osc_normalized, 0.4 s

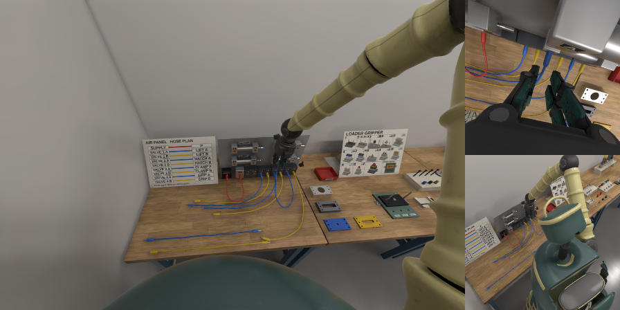R 722 -179 223, 11 2 -99, 18 -98 0, 24. Head 6 43. Camera 133 8 810, 73 7 -68, 10 -100 0

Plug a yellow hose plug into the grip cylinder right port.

[-0.046, -0.004, -0.001, -0.001, 0.000, 0.035, 0.58, 0.000, 0.000]
